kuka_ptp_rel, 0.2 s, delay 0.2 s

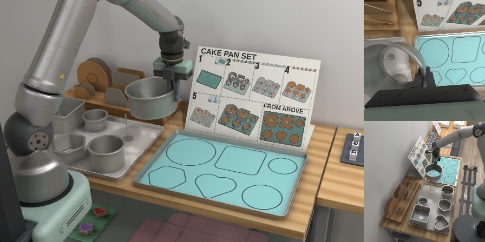R joints 31 27 13 103 -8 50 -14, 512 -177 1035, 0 0 -100, 0 -100 0, 7. Torso joints 587. Base. Camera -776 -733 1736, 81 33 -49, 36 -93 -3

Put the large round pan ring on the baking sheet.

PTP_REL {A1 2.51, A2 3.70, A3 -1.00, A4 -2.79, A5 -0.27, A6 -0.95, A7 -3.49}
GRIP(0.0)
